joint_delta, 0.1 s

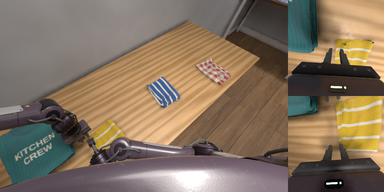R joints 17 3 -78 93 -43 -71 87, 218 184 902, 13 28 -95, 61 -78 -15, 24. L joints 79 61 -122 111 -51 -19 -9, 342 280 899, 0 -1 -100, 60 -80 1, 24. Torso joints 896. Base. Head -6 57. Camera 123 -4 1593, 54 -6 -84, -10 -100 0

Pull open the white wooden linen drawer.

R466485558522447456493500 L526515516530457508521500 B500500500
